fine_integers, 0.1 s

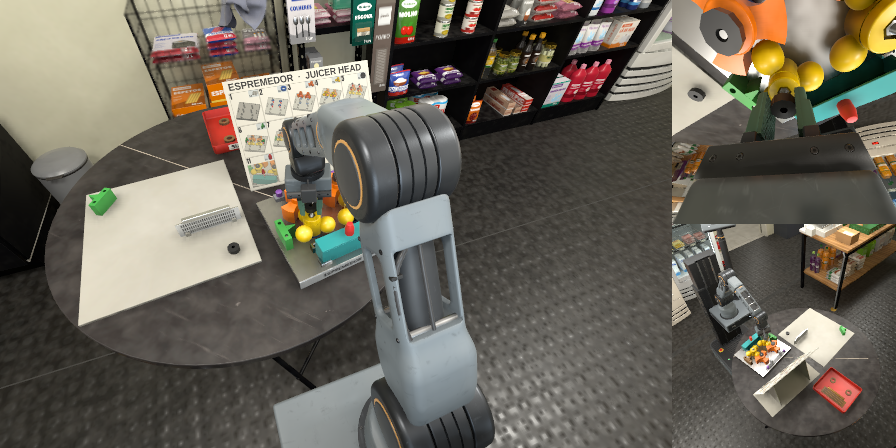R 530 14 127, 0 0 -100, -28 -96 0, 27. Base. Head -20 49. Camera 14 140 665, 62 -23 -75, -34 -94 0
52950,1358,12710,31085,-4451,12,2679,0,0,0,-3498,8496

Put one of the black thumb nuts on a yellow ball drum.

53030,1211,12453,31087,-4450,18,0,0,0,0,-3506,8495
